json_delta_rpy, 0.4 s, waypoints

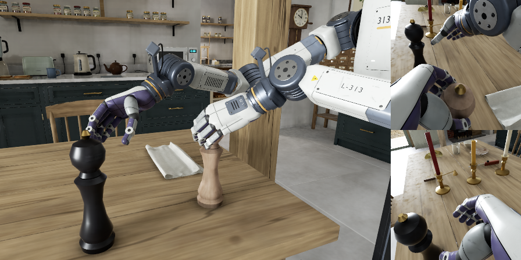R 817 -87 196, 37 58 -73, 85 -53 0, 63, tips 15 8 125, 21 87 126, 4 85 126, -13 86 122, -28 89 109. L 583 -83 186, 2 -66 -75, -100 -4 0, 50, tips 15 -14 124, 21 -80 125, 4 -78 125, -12 -71 121, -28 -73 109. Base. Camera 815 485 365, -31 -91 -27, -95 32 0

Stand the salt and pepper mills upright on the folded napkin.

{"right": {"position": {"x": 9.4, "y": 37.2, "z": 30.9}, "rotation": {"roll": 0.7, "pitch": -2.1, "yaw": -1.4}, "grip": 0.81, "thumb": {"thumb_x": 0.1, "thumb_y": -7.1, "thumb_z": -0.4}, "index": {"index_x": 0.0, "index_y": 5.7, "index_z": -0.4}, "middle": {"middle_x": 0.0, "middle_y": 7.5, "middle_z": -0.5}, "ring": {"ring_x": 0.0, "ring_y": 7.2, "ring_z": -1.0}, "little": {"little_x": 0.1, "little_y": 4.9, "little_z": -1.7}}, "left": {"position": {"x": -0.4, "y": 0.4, "z": 0.8}, "grip": 0.37, "thumb": {"thumb_x": 3.3, "thumb_y": -30.9, "thumb_z": -7.6}, "index": {"index_x": 0.0, "index_y": 21.4, "index_z": -4.0}, "middle": {"middle_x": 0.8, "middle_y": 11.8, "middle_z": -2.9}, "ring": {"ring_x": 0.0, "ring_y": 0.1, "ring_z": 0.0}, "little": {"little_x": 0.1, "little_y": 0.2, "little_z": 0.0}}}
